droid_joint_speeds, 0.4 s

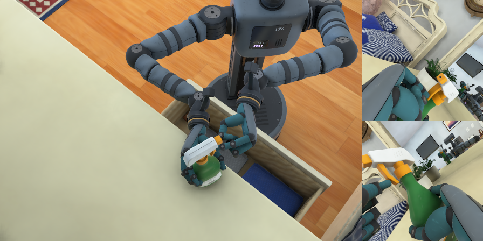R joints 96 68 -89 116 1 -53 163, 588 -243 600, 86 49 -9, 50 -83 26, 64, tips 20 15 124, 21 101 125, 4 86 126, -13 87 122, -27 90 109. L joints 118 -5 -95 73 -151 54 -9, 559 -227 691, 50 -86 -9, -86 -49 -12, 0, tips 21 -44 80, 18 -45 123, 6 -43 74, -10 -40 66, -22 -38 60. Torso joints 535. Camera 881 -296 1555, -42 -1 -91, 6 100 -5

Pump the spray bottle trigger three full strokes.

[0.00, 0.00, 0.00, 0.00, 0.00, 0.01, 0.00, 0.49, -0.004, 0.002, -0.003, 0.000, 0.000, 0.000, -0.001, 0.003, -0.002, 0.000, 0.000, 0.000, 0.000, 0.000, 0.000, 0.02, 0.38, 0.01, 0.59, -0.07, 0.19, 0.11, 1.00, 0.000, 0.000, 0.000, 0.000, 0.000, 0.000, 0.000, 0.000, 0.000, 0.000, 0.000, 0.000, 0.000, 0.000, 0.000, 0.000]
